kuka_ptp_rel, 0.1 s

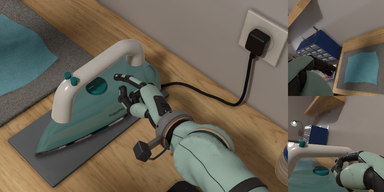R joints 33 63 -36 93 91 -11 19, 593 -253 95, 33 66 -68, 91 -2 42, 0, tips 28 66 79, 24 93 102, 4 33 54. L joints 110 49 -67 97 110 -109 107, 540 54 354, 0 0 -100, -100 0 0, 81, tips 13 10 103, 18 -89 104, 3 -90 105. Torso joints 230. Camera 124 -258 692, 64 -5 -77, -2 -100 5

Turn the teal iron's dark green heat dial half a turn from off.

R: PTP_REL {A1 0.92, A2 -2.06, A3 -0.45, A4 -1.58, A5 -2.21, A6 -0.25, A7 1.12}
